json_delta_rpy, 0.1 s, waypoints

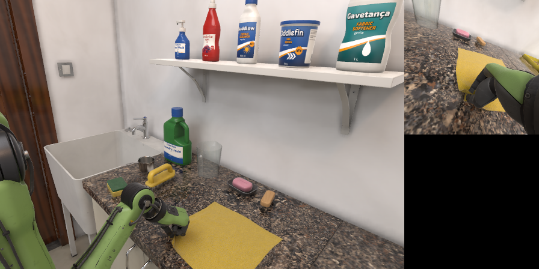R 453 -194 14, 8 15 -99, 92 -39 2, 0, tips 16 39 123, 17 55 123, 7 45 64, -10 42 56. Camera 73 -683 564, 67 67 -33, 71 -70 2

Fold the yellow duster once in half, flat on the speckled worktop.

{"arm": {"position": {"x": 10.6, "y": -3.4, "z": 15.0}, "rotation": {"roll": 0.1, "pitch": 0.0, "yaw": 0.1}, "thumb": {"thumb_x": 0.0, "thumb_y": 1.0, "thumb_z": -0.2}, "index": {"index_x": 0.1, "index_y": -1.2, "index_z": -0.4}, "middle": {"middle_x": -0.1, "middle_y": -0.2, "middle_z": 0.1}, "ring": {"ring_x": 0.0, "ring_y": 0.0, "ring_z": -0.1}}}
